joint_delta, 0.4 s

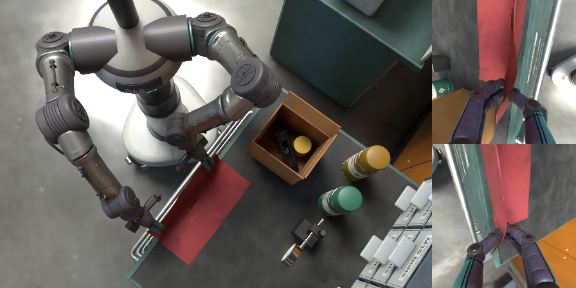R joints 128 -7 20 76 9 -26 -37, 460 -5 71, 36 36 -86, 61 61 51, 0, tips 0 -5 97, 8 2 98, -8 3 98. L joints 131 24 49 128 85 73 -41, 319 140 69, 40 32 -86, -62 -60 -51, 0, tips 0 5 97, 8 -4 98, -8 -3 98. Torso joints 324. Camera 496 141 1257, -19 2 -98, 13 99 0

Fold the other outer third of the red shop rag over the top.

R339404456176494364560501t500517491i500485492m500485492 L474583444411468446354500t500483491i500513493m500514492
